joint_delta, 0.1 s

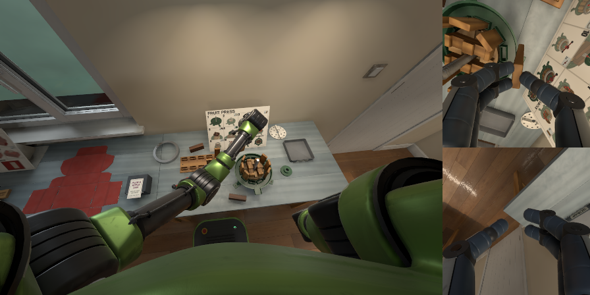R joints 78 13 117 -25 -96 -135, 150 -701 313, 14 -11 -98, 64 77 0, 19, tips 0 -19 145, 12 18 146, -12 18 146. L joints -45 36 70 -30 -86 -123, 551 -184 245, -8 -3 -100, 96 27 -8, 6, tips 0 12 144, 12 -10 146, -12 -11 146. Torso joints 740. Base. Head -6 59. Camera 100 -11 950, 51 -5 -86, -10 -99 0

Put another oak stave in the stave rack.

R501500500500500500501t500500500i500500500m500500500 L569491531543533390494t500481491i500515493m500515494 B500500500
